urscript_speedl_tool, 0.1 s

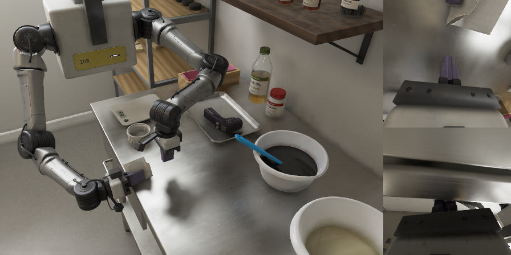R -162 763 764, 88 -4 47, -44 29 85, 2. L -74 726 814, 0 100 0, -47 0 88, 0. Base. Camera 790, 1 60 80, 100 -1 0

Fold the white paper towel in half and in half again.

speedl(in_tool([-0.012, 0.024, 0.005, -0.02, 0.10, -1.04]), a=5) # right
rq_move(254) # right
speedl(in_tool([0.000, 0.000, 0.000, 0.00, 0.00, 0.00]), a=5) # left
rq_move(255) # left
set_base([0.000, 0.000, 0.00])
